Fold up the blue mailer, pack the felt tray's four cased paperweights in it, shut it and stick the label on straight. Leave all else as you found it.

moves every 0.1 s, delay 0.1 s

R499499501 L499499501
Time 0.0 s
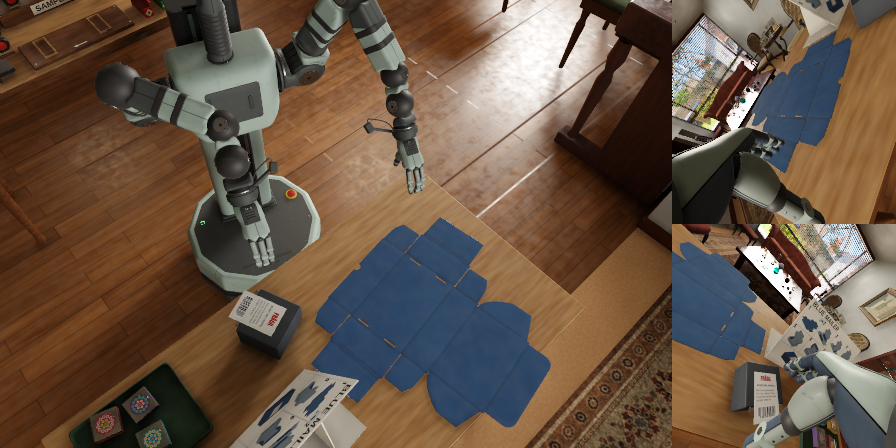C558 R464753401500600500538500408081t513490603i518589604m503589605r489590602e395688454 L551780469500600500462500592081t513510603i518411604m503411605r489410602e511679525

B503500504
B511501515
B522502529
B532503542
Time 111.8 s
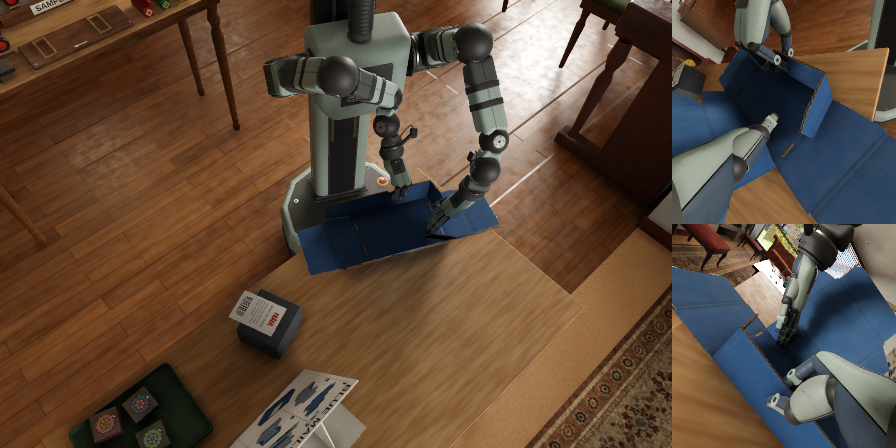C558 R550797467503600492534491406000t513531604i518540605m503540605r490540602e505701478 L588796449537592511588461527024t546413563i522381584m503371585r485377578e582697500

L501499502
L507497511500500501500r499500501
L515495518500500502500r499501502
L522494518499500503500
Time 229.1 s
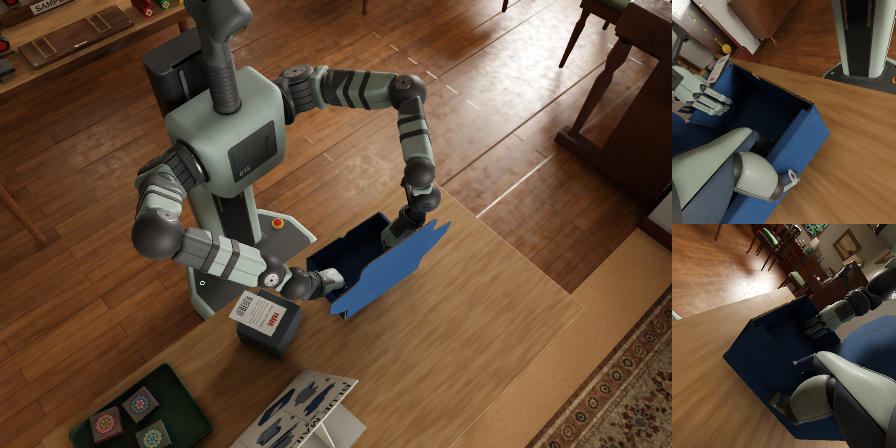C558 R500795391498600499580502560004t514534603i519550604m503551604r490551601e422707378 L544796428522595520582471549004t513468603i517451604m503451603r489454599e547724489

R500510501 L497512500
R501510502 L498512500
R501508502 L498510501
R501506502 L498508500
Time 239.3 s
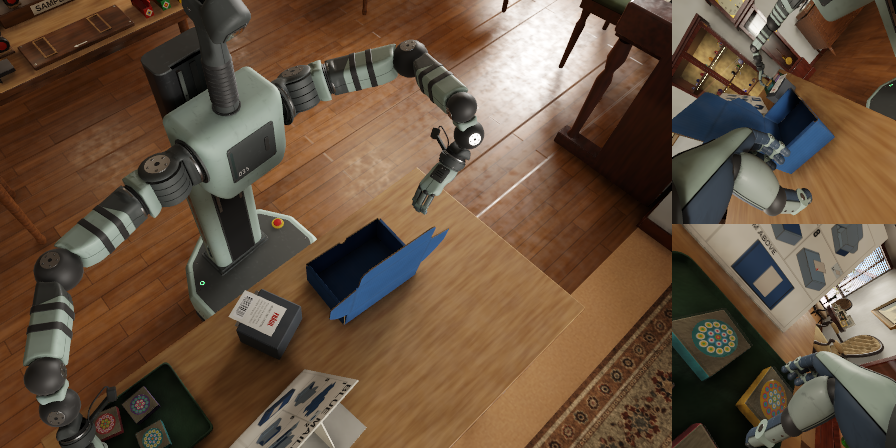C558 R388803293494600496554500416076t513495605i518584606m503584605r490584602e362745380 L562775446494600494568509572044t513490604i518432605m504433605r489432602e552725521

R500503501
hold
R500499502
hold
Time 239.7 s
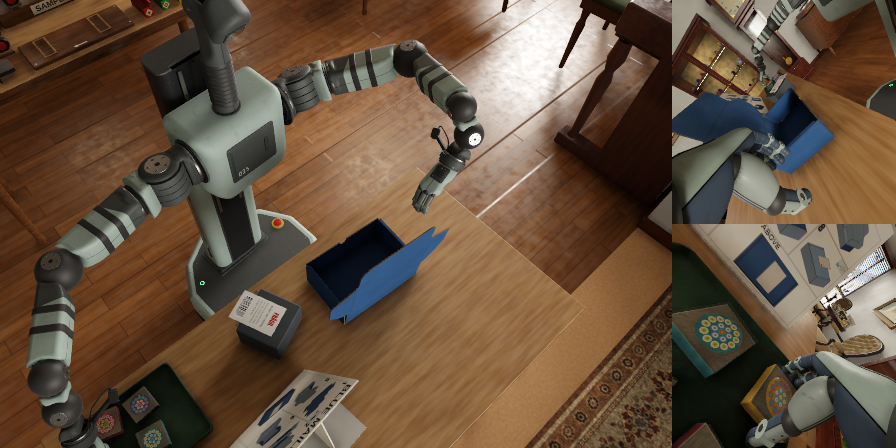C558 R388805293494600496554500416076t513495605i518584606m503584605r490584602e362745380 L562775446494600494568509572044t513490604i518432605m504433605r489432602e552725521

hold
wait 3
R501498501
hold
hold
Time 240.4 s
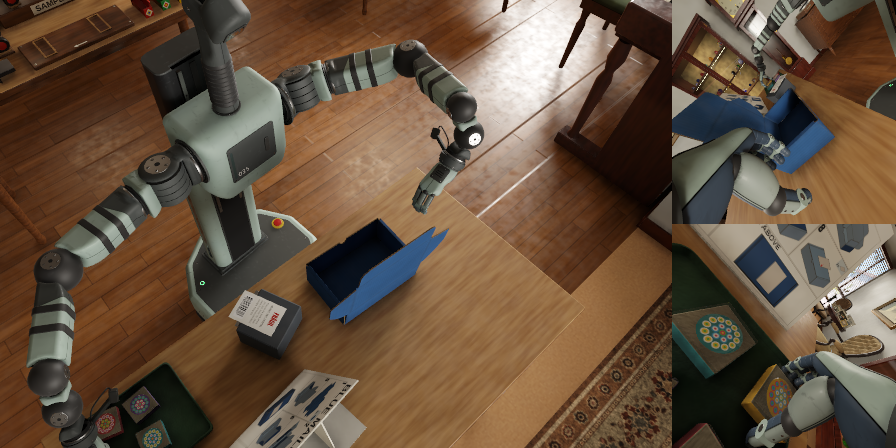C558 R388805293494600496554500416076t513495605i518584606m503584605r490584602e362745380 L562775446494600494568509572044t513490604i518432605m504433605r489432602e552725521

hold
Rt500503500i500497500m500497500r500497500
Rt500504500i500496500m500495500r500495500
Ri500496500
Rt500503500i500497500m500495500r500495500
Rt500503500i500497500m500495500r500495500
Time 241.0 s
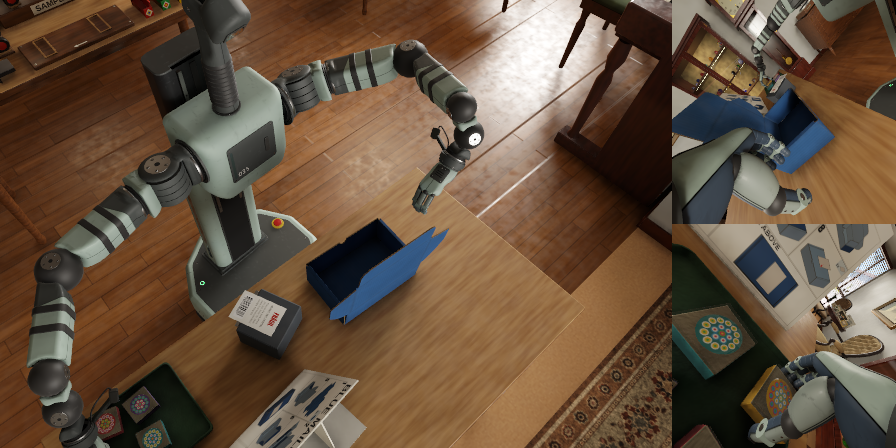C558 R388805293494600496554500416067t513499605i518579606m503579605r490579602e362745380 L562775446494600494568509572044t513490604i518432605m504433605r489432602e552725521

Rt500503500i500497500m500495500r500495500
Rt500503500i500497500m500495500r500495500
Rt500499500i500497500m500495500r500495500
Ri500497500m500495500r500495500
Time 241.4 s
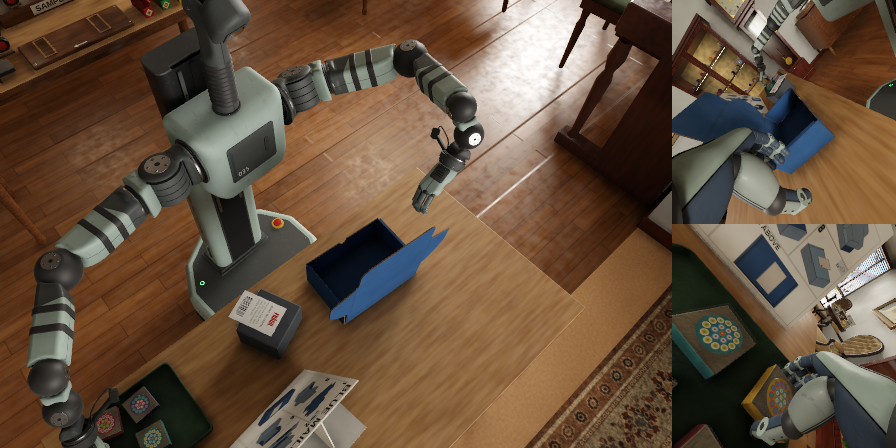C558 R388805293494600496554500416059t513502605i518575606m503573605r490573602e362745380 L562775446494600494568509572044t513490604i518432605m504433605r489432602e552725521

Ri500497500m500495500r500495500
Rt500499500i500497500m500495500r500495500
Rt500499500i500496500m500499500r500498500
Ri500496500m500501500r500501500
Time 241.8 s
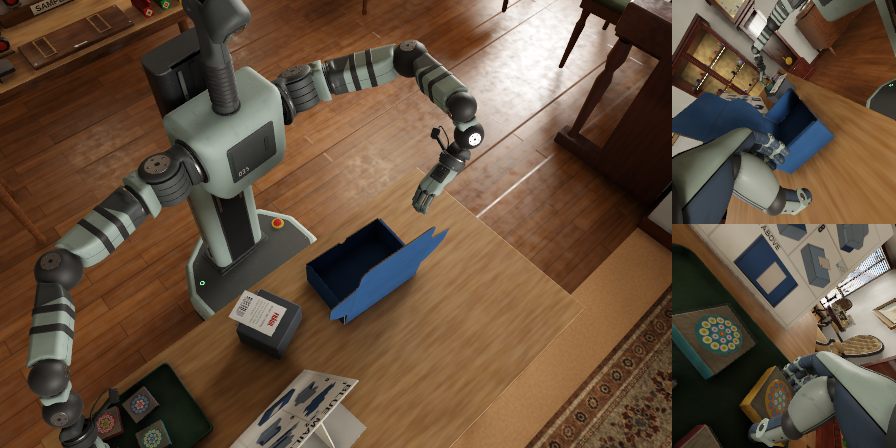C558 R388805293494600496554500416058t513499605i518572606m503568606r490568602e362745380 L562775446494600494568509572044t513490604i518432605m504433605r489432602e552725521

Rt499499500i500496500
R500497501i500496500
R500494501i500495500
R500491502t500505501i500498500m500498500r500499500
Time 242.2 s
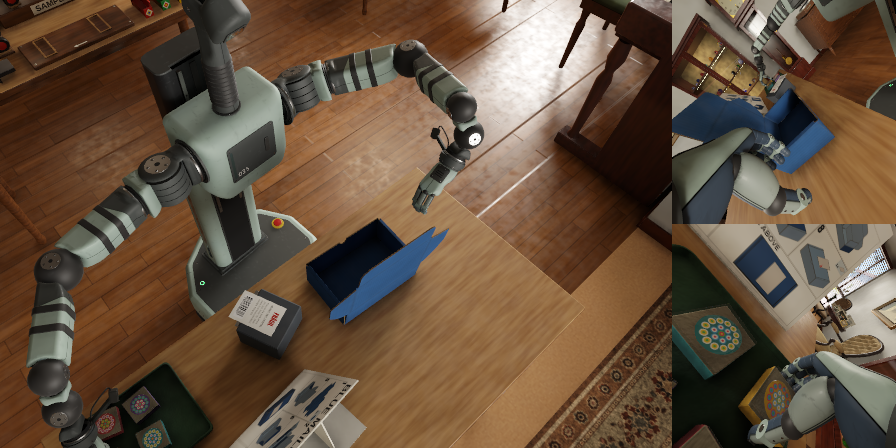C558 R388804293494600496554500416058t513498605i518567606m503569606r490569602e362745380 L562775446494600494568509572044t513490604i518432605m504433605r489432602e552725521

R500487502t501516501i500494499m500495499r500498500
R500484501t501526500i499489498m500493499r500497500
R500480500t501526499i499485497m501493498r500496499
R500483501t500525498i499484497m501492498
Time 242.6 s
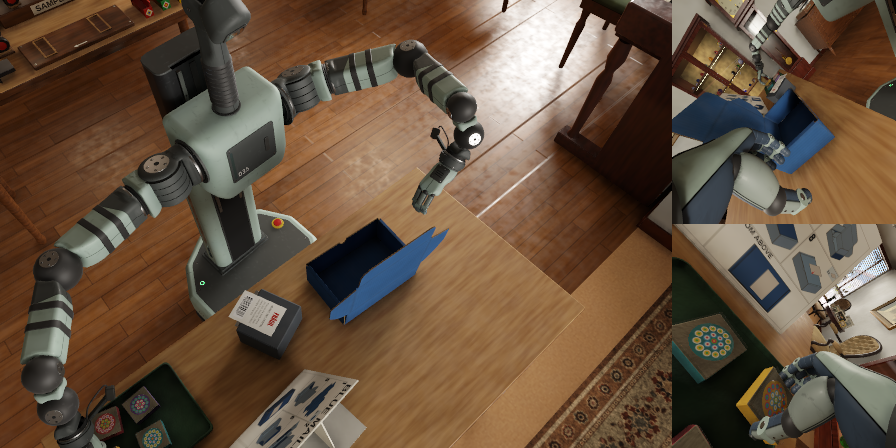C558 R388799293494600496554500416053t513502605i517567606m503568605r490568602e362744380 L562775446494600494568509572044t513490604i518432605m504433605r489432602e552725521

Rt500525498i500484497r500496499
hold
hold
R508483510498497499500
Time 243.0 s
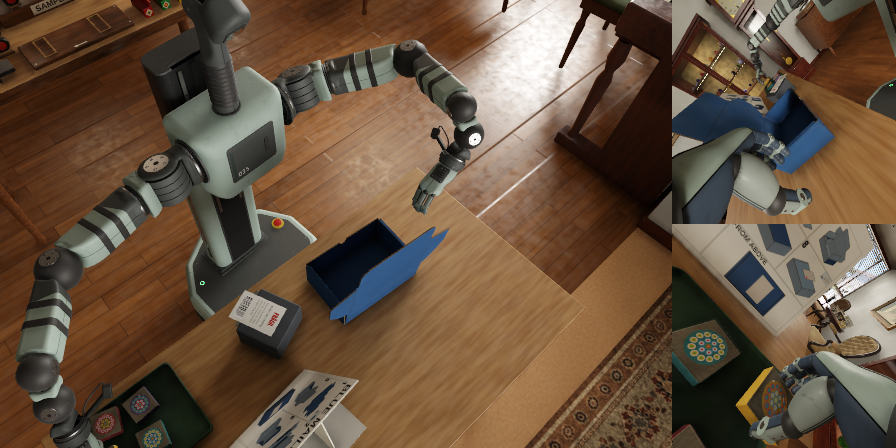C558 R388796293494600496554500416053t513501605i518566605m504567605r490567602e362743379 L562775446494600494568509572044t513490604i518432605m504433605r489432602e552725521

R515468520496493497500
R517465525495491497500
R518472526495491497500
R520481527496489497500
